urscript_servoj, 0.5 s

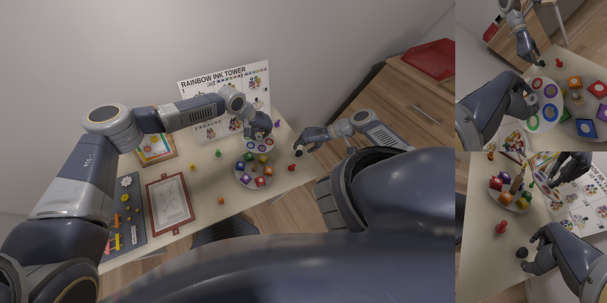R joints 99 71 -102 78 113 -70 -90, 350 -445 57, 1 2 -100, 49 87 3, 31, tips 15 15 124, 15 78 125, 6 43 74, -10 40 66, -21 39 59. L joints -11 80 -92 63 97 -47 -24, 413 -240 143, 0 -2 -100, 5 100 -2, 12, tips 15 -28 124, 15 -66 125, 6 -45 63, -10 -42 56, -22 -41 51. Torso joints 612. Base. Head -15 60. Camera 97 -21 656, 48 -13 -87, -26 -96 0
servoj([1.7239, 1.2305, -1.7777, 1.3550, 1.9707, -1.2244, -1.5685]) # right
rq_move(174) # right
set_thumb([0.015, 0.015, 0.124]) # right
set_index([0.015, 0.078, 0.125]) # right
set_middle([0.006, 0.043, 0.074]) # right
set_ring([-0.010, 0.040, 0.066]) # right
set_little([-0.021, 0.039, 0.059]) # right
servoj([-0.1927, 1.3926, -1.6098, 1.1046, 1.6905, -0.8251, -0.4261]) # left
rq_move(222) # left
set_thumb([0.015, -0.028, 0.124]) # left
set_index([0.015, -0.066, 0.125]) # left
set_middle([0.006, -0.045, 0.063]) # left
set_ring([-0.010, -0.042, 0.056]) # left
set_little([-0.022, -0.041, 0.051]) # left
set_torso([0.612])
set_base([0.000, 0.000, 0.0000])
set_head([-0.2681, 1.0474])

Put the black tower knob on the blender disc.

servoj([-0.2142, 1.3801, -1.5070, 1.0545, 1.8699, -1.0513, -0.8690]) # left
rq_move(255) # left
set_thumb([0.017, -0.050, 0.117]) # left
set_index([0.019, -0.044, 0.118]) # left
set_ring([-0.010, -0.042, 0.057]) # left
set_little([-0.021, -0.041, 0.051]) # left
set_base([0.000, 0.000, -0.0001])
set_head([-0.2670, 1.0464])
